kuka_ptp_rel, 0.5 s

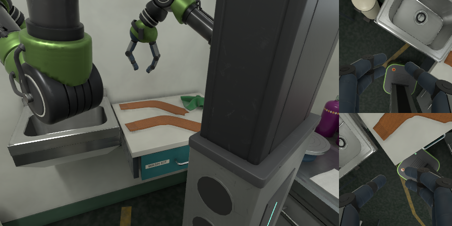R joints -19 -20 142 12 -79 160, 361 -103 1144, 9 0 -100, -76 -65 -7, 29, tips 0 -24 146, 12 23 146, -12 23 146. L joints 10 2 120 45 -108 102, 491 215 1144, 21 0 -98, 10 -99 2, 29, tips 0 24 145, 12 -23 147, -12 -23 147. Torso joints 839. Base. Camera -227 330 1337, 64 -62 -46, -69 -73 4

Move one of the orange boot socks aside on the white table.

R: PTP_REL {A1 1.09, A2 -0.42, A3 0.35, A4 0.87, A5 -0.01, A6 -0.87}
R: GRIP(29.9)
L: PTP_REL {A1 -0.67, A2 -0.18, A3 0.47, A4 -0.36, A5 0.19, A6 0.49}
SET_base({forward -3.9, left -76.2, turn_left -9.31})
